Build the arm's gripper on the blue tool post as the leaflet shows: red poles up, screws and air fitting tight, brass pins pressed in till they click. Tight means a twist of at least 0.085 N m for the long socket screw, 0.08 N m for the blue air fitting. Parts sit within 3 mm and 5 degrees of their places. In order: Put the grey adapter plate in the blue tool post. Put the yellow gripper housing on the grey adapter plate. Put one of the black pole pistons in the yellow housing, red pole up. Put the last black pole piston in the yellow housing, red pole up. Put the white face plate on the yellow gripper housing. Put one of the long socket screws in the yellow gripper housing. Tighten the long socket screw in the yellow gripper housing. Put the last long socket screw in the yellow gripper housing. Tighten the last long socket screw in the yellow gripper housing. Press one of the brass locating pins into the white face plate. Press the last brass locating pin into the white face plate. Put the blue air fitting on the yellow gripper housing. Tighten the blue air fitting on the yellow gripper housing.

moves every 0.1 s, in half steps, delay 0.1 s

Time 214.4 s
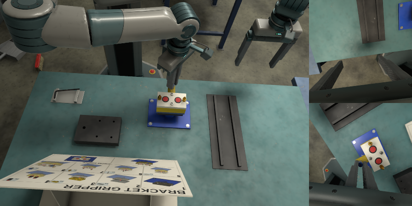C559 R519659368500600500430500428014e436582351 L592650385499600500400499504112e628593462

R498502504500638500500
R498502504500638500500
R500502504502640500500
R500502504502640500500e509484505
R500502502500640500500
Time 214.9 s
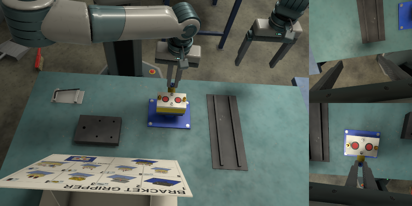C559 R519659368500600500402500520014e437579352 L592650385499600500400499504112e628593462

R500502502500640500500
R500502502500638498500
R500502502500638498500
R500502500500638498500e509478507
R500502500500640500500
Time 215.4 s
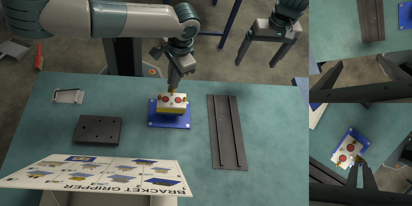C559 R520659368500600500465500594014e438574353 L592650385499600500400499504112e628593462

R500502500500640500500
R498502500498640500500
R498502500498640498500
R498500500498640498500
R498500500500640498500e509472511
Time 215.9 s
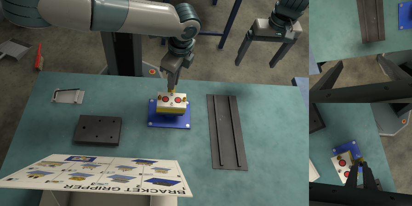C559 R520659368500600500560500580014e439569355 L592650385499600500400499504112e628593462

R498500500500638500500
R498500500500638500500
R496500500498638500500
R496500500498638500500
R496500502500638500500
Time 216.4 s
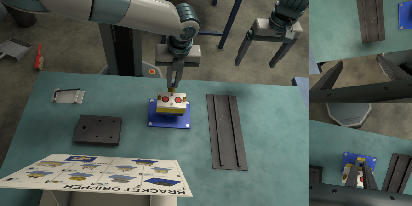C559 R520659367500600500600500491014e440562358 L592650385499600500400499504112e628593462

R496500502500638500500e520462522
R496500502500632500500
R496500502500602500500
R496500502500564500514
R496498502500532500507
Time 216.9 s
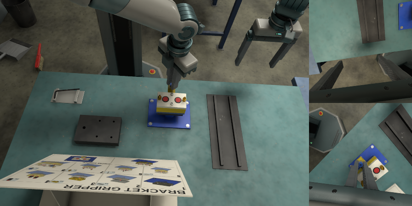C559 R519659367500600500555500416014e443554362 L592650385499600500400499504112e628593462

hold
hold
R498498502
hold
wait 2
R496498502500454500500
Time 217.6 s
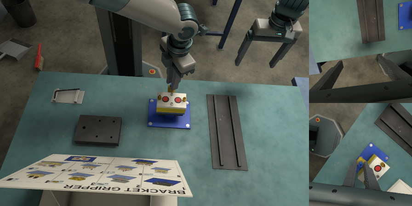C559 R519659367500600500547500412021e444552363 L592650385499600500400499504112e628593462

R496498502500408500500
R496498502500372500500
R496500500498362500500
R498500500498360500500
R498500502500358500500
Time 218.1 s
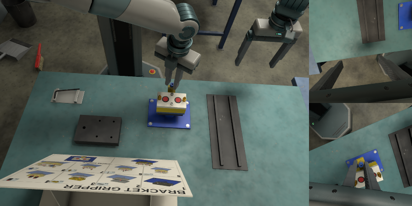C559 R520659367500600500589500455021e441558359 L592650385499600500400499504112e628593462

R498498502500358500500
R498498500500358500500e492536485
R498498500500358500500
R498498500500358500500
R498500502500358500500
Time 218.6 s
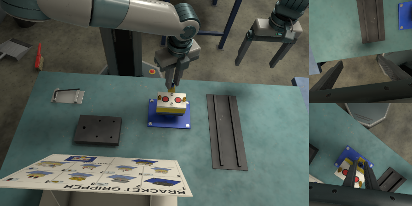C559 R520659368500600499584501554021e439566356 L592650385499600500400499504112e628593462

R498498502500360500500
R498498502500360500500e497528492
R496498502500358500500
R496498502500358500500
R496500502502358500500
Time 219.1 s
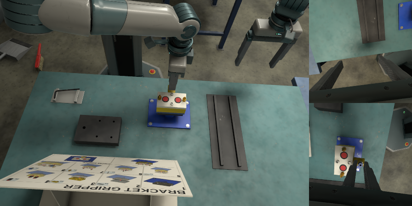C559 R520659368500600499497501600021e438572354 L592650385499600500400499504112e628593462

R498498500500358500500
R498498500500358500500e502524496
R498498502500358500500
R498498502500360500500
R498498502500360500500
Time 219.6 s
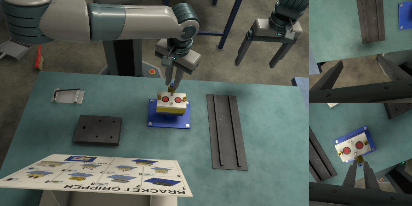C559 R519659368500600500412500548021e437577352 L592650385499600500400499504112e628593462

R498498502500358500500
R498498500500358500500e504518498
R498498500500358500500
R498498502500358500500
R496500502500358500500
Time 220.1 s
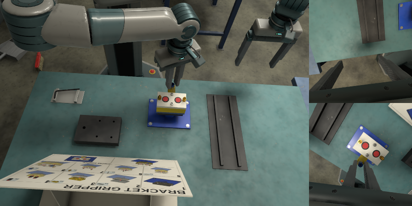C559 R519659368500600500414500449021e437581352 L592650385499600500400499504112e628593462

R496498502500358500500
R498498500500366500500e504512500
R498498500498404500500
hold
hold
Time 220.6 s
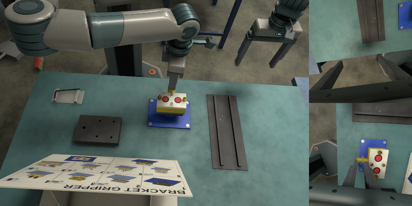C559 R519659367500600500493500400021e436584351 L592650385499600500400499504112e628593462

R498498502500496500479
hold
hold
hold
R498498502500508500500
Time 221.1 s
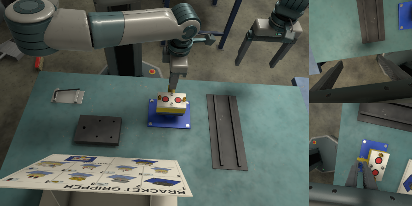C559 R519659367500600500501500400014e437584351 L592650385499600500400499504112e628593462

R496500502500544500500
R496500502500584500500
R496500502500616500500
R496500502500628500500
R496500502500632500500e506486503
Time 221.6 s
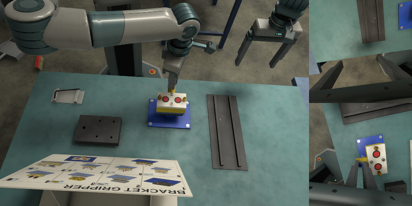C559 R519659367500600500455500411014e437584351 L592650385499600500400499504112e628593462

R496500502500632500500
R498500502500634500500
R498500502500634500500
R498500502500634500500
R498500502500632500500e504484504
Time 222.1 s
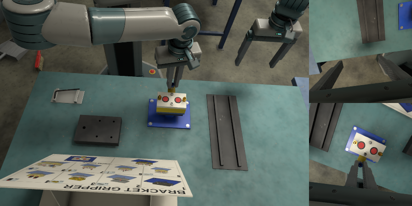C559 R519659368500600500401500487014e437580352 L592650385499600500400499504112e628593462

R498500502500632500500
R498500502500634500500
R498500502498634500500
R498500502498634500500
R498498502498632500500e505480506
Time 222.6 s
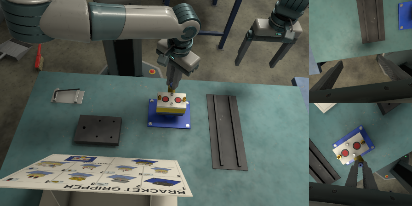C559 R519659368500600500434500575014e437576353 L592650385499600500400499504112e628593462

R498498502500632498500
R498498502500634498500
R498498502500634498500e507476507
R498498502500634500500
R500498502498632500500
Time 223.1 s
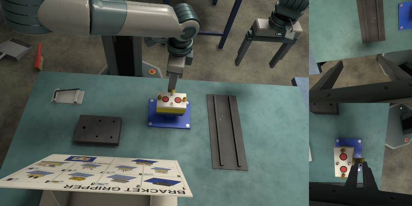C559 R520659368500600500525500597014e438572354 L592650385499600500400499504112e628593462

R500498502498632500500
R500498502500634500500
R498498502500634498500e509472511
R498498502500634500500
R498498502498634500500
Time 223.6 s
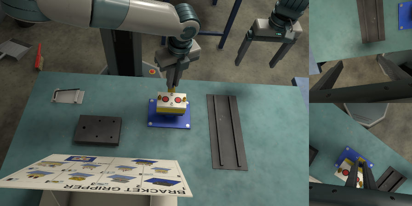C559 R520659368500600500594500534014e440566356 L592650385499600500400499504112e628593462

R498498502498634500500
R498498502498632500500
R498498502500632500500e518466518
R498498502500634500500
R498498502500628500500
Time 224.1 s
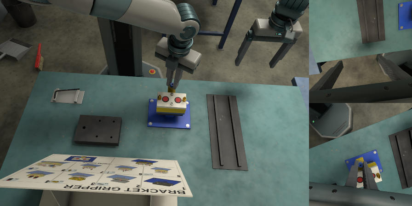C559 R520659367500600500581500441014e442558359 L592650385499600500400499504112e628593462

R498498502500600500500
R498498502500564500514
R498498502500532500507
hold
hold
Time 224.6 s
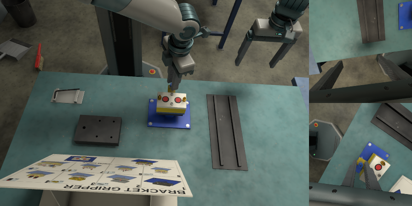C559 R520659367499600500536500407021e445553363 L592650385499600500400499504112e628593462

hold
hold
hold
R496498500500456500500
R496498500500412500500
R498500500500380500500
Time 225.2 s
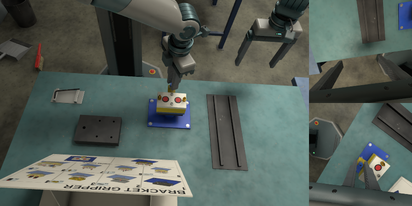C559 R520659367499600500546500411021e444553363 L592650385499600500400499504112e628593462

R498500500500370500500
R498498502500366500500
R496498502500364500500
R496498502500364498500
R496500502500366500500e488536485
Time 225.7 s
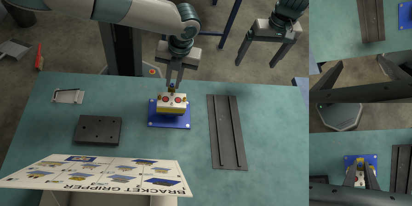C559 R520659367499600500599501487021e441561358 L592650385499600500400499504112e628593462

R496498500500366500500
R498498502500366500500
R498498500500364500500
R498500502500364500500e497532490
R498500500500364500500
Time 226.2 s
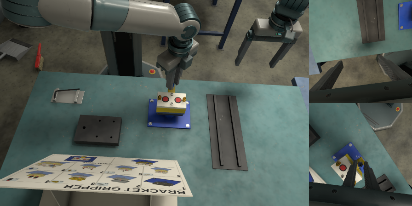C559 R520659368500600499565501576021e439568355 L592650385499600500400499504112e628593462

R498498502500366500500
R496498502500366500500
R496498502502366500500
R496500502500366500500e499524494
R498498500500364500500
